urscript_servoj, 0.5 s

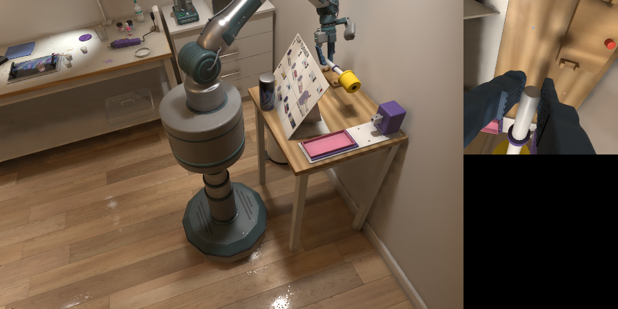R joints -15 55 76 -22 59 124, 669 92 982, -3 -34 -94, 100 -9 0, 19. Torso joints 303. Base. Camera -138 -992 1843, 16 64 -75, 93 -34 -10
servoj([-0.2676, 0.9563, 1.3179, -0.3888, 1.0258, 2.1617])
rq_move(201)
set_torso([0.303])
set_base([0.000, 0.000, 0.0000])

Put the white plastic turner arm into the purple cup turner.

servoj([-0.2458, 1.0421, 1.3573, -0.3172, 0.8429, 2.1343])
rq_move(255)
set_base([0.000, 0.000, 0.0001])
